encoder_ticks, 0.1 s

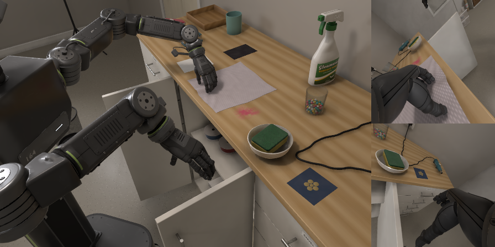R joints 102 16 -96 96 -115 81 -97, 548 26 1014, 0 0 -100, 100 0 0, 81, tips 13 -10 103, 18 89 104, 3 90 105, -11 90 102, -24 88 86. L joints 65 96 -80 85 131 -57 -71, 403 530 896, 1 -1 -100, -73 68 -1, 60, tips 12 -3 105, 18 -75 105, 4 -76 105, -10 -72 102, -23 -73 92. Torso joints 680. Camera 773 -417 1562, -35 69 -64, 93 35 -13
3214,2234,960,3145,739,2968,947,81,13,-10,103,18,89,104,3,90,105,-11,90,102,-24,88,86,2784,3146,1135,3015,3538,1404,1245,60,12,-3,105,18,-75,105,4,-76,105,-10,-72,102,-23,-73,92,680

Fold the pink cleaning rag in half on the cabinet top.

3214,2235,961,3147,739,2968,948,81,13,-10,103,18,89,104,3,90,105,-11,90,102,-24,88,86,2795,3159,1170,3018,3507,1389,1320,46,13,-15,105,18,-69,105,4,-72,105,-10,-70,102,-23,-72,92,681
